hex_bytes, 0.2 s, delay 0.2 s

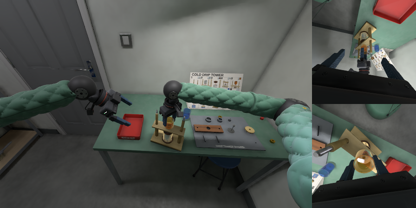R 75 504 453, -1 100 0, -83 -1 -56, 53. L -127 385 400, 64 75 17, -9 -15 99, 109. Base. Camera 689, 0 64 77, 100 0 0

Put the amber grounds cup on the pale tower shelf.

8027FB82B80080080090680080080080080080001F800800800
